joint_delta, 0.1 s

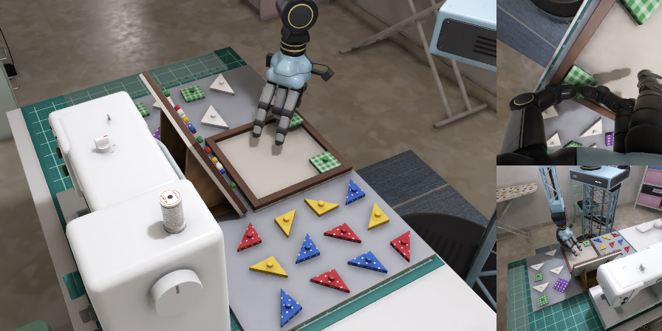R joints -11 60 1 126 -30 -7 -53, 497 116 61, -1 8 -100, -8 99 8, 6, tips 0 -17 158, 30 108 170, 0 12 160, -30 108 170. Torso joints 672. Camera 7 1019 863, 41 -60 -69, -84 -55 -2

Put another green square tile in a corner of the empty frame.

R500503501497503501503494t500502499i500501499m500496498r500501499
